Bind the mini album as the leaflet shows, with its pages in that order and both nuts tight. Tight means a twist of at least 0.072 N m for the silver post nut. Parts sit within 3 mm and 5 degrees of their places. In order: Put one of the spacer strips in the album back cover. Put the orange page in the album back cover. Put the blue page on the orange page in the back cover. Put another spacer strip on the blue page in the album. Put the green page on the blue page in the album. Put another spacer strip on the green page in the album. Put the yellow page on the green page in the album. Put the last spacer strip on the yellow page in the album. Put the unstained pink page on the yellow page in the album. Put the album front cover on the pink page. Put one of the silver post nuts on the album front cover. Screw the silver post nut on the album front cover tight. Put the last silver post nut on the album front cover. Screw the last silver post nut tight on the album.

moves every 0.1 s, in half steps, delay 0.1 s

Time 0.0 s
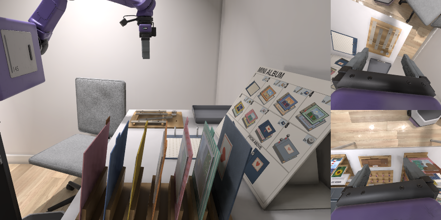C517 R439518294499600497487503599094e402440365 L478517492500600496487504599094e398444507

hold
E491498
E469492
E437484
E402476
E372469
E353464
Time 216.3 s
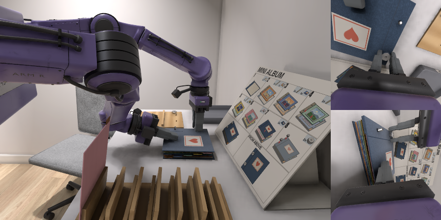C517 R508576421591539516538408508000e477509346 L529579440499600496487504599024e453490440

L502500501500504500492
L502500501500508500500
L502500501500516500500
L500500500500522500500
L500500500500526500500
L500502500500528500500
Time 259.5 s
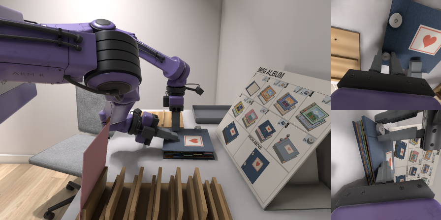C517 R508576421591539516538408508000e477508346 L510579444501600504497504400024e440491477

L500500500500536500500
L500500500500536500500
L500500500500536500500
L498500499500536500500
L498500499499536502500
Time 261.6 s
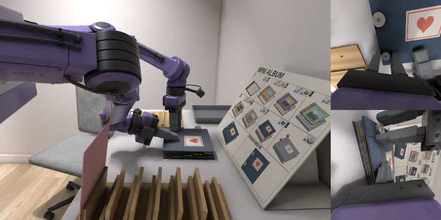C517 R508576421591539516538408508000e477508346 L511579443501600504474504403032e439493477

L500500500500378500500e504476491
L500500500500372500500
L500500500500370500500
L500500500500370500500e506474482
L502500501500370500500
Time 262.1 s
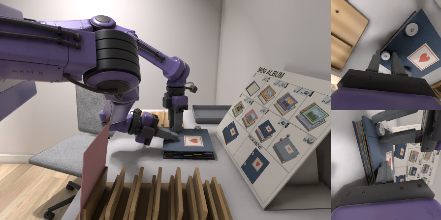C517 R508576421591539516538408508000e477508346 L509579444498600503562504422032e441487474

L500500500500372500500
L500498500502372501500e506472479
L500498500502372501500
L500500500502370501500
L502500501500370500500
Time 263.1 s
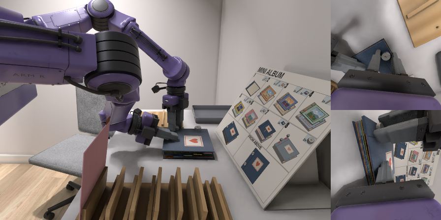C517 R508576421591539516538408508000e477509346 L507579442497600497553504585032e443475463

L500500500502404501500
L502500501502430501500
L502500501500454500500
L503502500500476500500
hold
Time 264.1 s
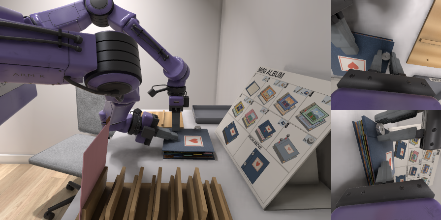C517 R508576421591539516538408508000e477509346 L508579441499600497503503600024e444472458

L500500500500500500492
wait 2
L500498500500510500500
L500498500500520500500
L498498499500538500500
L498498499500554500500
L498498499500564500500e495512526
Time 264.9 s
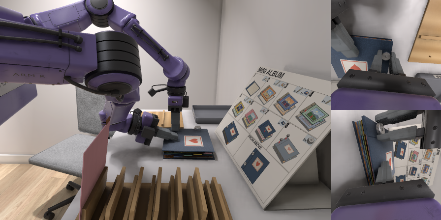C517 R508576421591539516538408508000e477509346 L508579441498600497520503598024e444473459

L498498499500568500500
L498498499499568502500
L498498499499568502500
L500498500500568500500
L501500498500566500500
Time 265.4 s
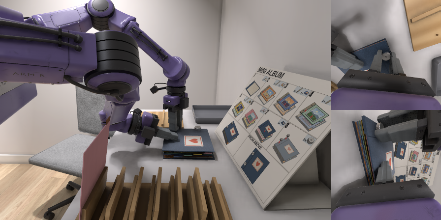C517 R508576421591539516538408508000e477508346 L507579442497600498565504576024e443476464

L500500500500566500500
L500500500500564500500
L500500500500554500500
L500500500500540500500
L500500500499524502500
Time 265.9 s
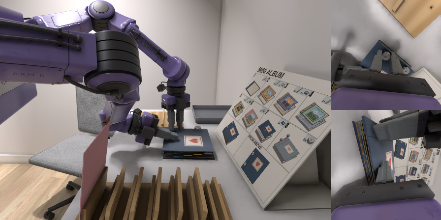C517 R508576421591539516538408508000e477508346 L507579443496600500590503543024e443478467

hold
hold
hold
L500500500500508500500e497508508
L500500500500514500500
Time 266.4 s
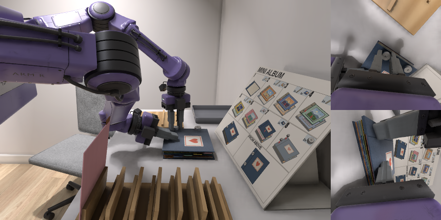C517 R508576421591539516538408508000e477509346 L507579443496600500593504538024e443479467

L500500500500524500500
L500502500500530500500
L500500500500534500500
L500500500500534500500
L500500500500536500500
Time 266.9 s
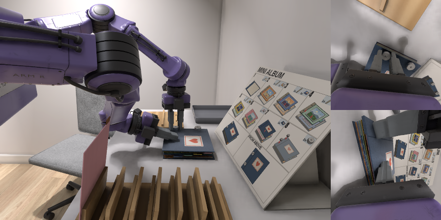C517 R508576421591539516538408508000e477509346 L507579443496600501598504518024e442480469

L500500500500536500500
L500500500500536500500
L500500500500534500500
L500500500500530500500
L501500498499526502500
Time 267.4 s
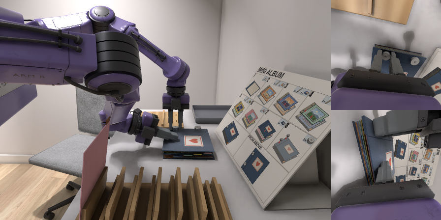C517 R508576421591539516538408508000e477509346 L508579444496600502600504494024e442482470

hold
hold
hold
hold
L500500500500504500500
L500500500498506499500
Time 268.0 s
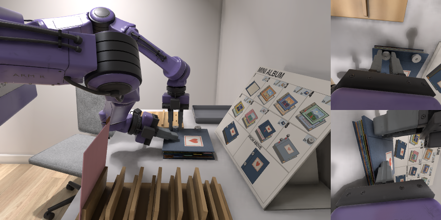C517 R508576421591539516538408508000e477509346 L508579444496600502599504487024e442482470

L500500500500510500500
L500500500500512500500
L500500500500512500500
L500500500500512500500
hold
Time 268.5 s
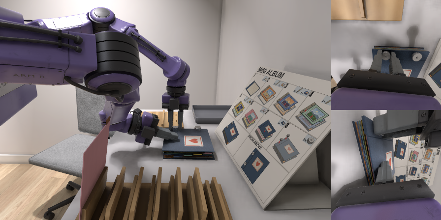C517 R508576421591539516538408508000e477509346 L508579444496600502598504480024e442483471

hold
hold
L500500500500502500515
L500500500500500500512
hold
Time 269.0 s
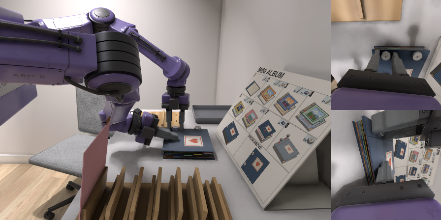C517 R508576421591539516538408508000e477509346 L508579444496600502597504478036e441483471

L502500501500500500500
hold
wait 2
R502492501499500502514 L500486500500500500505
R502482501499500502509 L500472500500500500512
R502472501 L500456500e490480510
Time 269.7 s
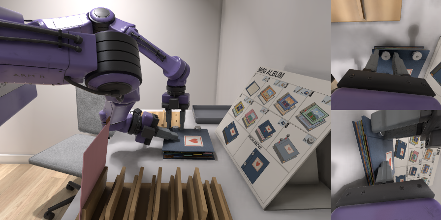C517 R508575421591539516538408508013e477508346 L508577444496600502597504478048e441481471

R496472499500500503508 L498450503500500500510
R493464500 L493446522
R484462498500500500532 L489450542500500500511
R472462497 L485458561
R462464497500500500520 L482462571500500500510
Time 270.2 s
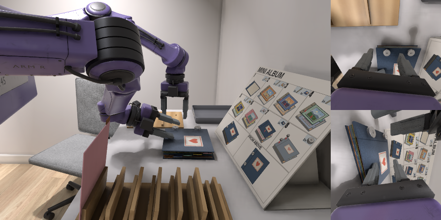C517 R506568421590540516539408508042e478502345 L506567449497600502597504478069e436476476

R455466497 L482464578
R454466495500502500520 L480464577500500500510e459492542
R454466495 L481464576
R455466497500500500512 L482466571499500502505
R461470499500500500500 L485472561
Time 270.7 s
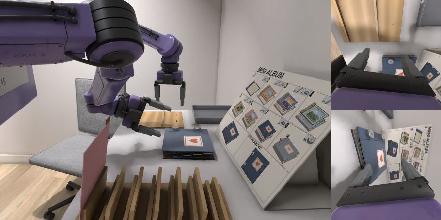C517 R496561420590540516539408508094e477495347 L502559466497600501597503478094e427474485

R470476497 L488480546
R481486498 L493488527502500501500
R491494498
hold
hold
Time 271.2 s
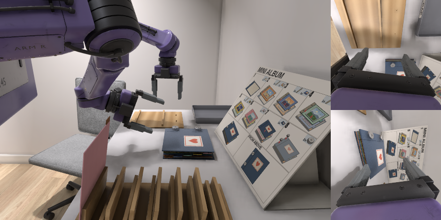C517 R492558420590540516539408508094e476492348 L501556472496600502597504478094e424473487

hold
hold
hold
hold
hold
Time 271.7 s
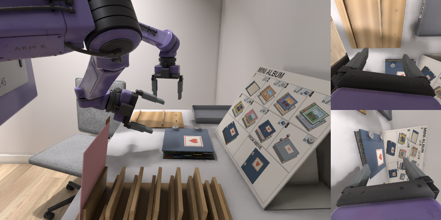C517 R492558420590540516539408508094e476492348 L501556472496600502597504478094e424473487

hold
hold
hold
hold
hold
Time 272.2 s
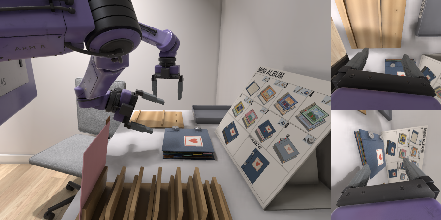C517 R492558420590540516539408508094e476492348 L501556472496600502597504478094e424473487

done
